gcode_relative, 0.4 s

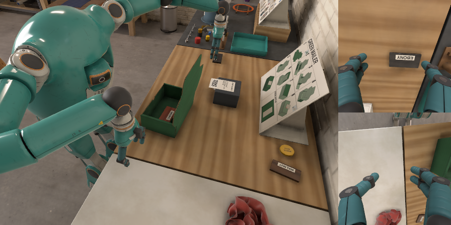R 415 -254 143, 0 14 -99, -3 99 14, 69, tips 0 -44 146, 12 42 147, -12 42 147. L 483 591 69, 0 -1 -100, -12 99 -1, 120, tips 0 69 145, 12 -68 147, -12 -68 147. Base. Camera 678 -629 742, -26 67 -70, 93 37 1

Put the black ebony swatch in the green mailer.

T1 G91 G1 X0.0 Y0.0 Z0.0 A0.0 B0.0 C0.0 S69.9
T2 G91 G1 X10.3 Y20.0 Z-8.8 A0.0 B0.0 C0.0 S119.6
